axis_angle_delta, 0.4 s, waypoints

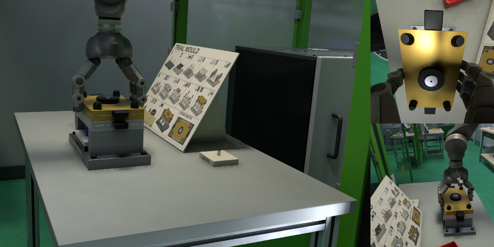R 502 -159 131, 0 0 -100, 98 -18 0, 123, tips 0 -76 176, 30 70 178, 0 70 179, -30 70 178. Camera 41 -1190 340, 55 81 -22, 83 -55 5

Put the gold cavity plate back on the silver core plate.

position: 0.0 0.1 0.9; gripper: 14.7; thumb: 0.0 -1.5 -0.1; index: 0.0 1.8 0.0; middle: 0.0 1.4 0.0; ring: 0.0 1.3 0.0
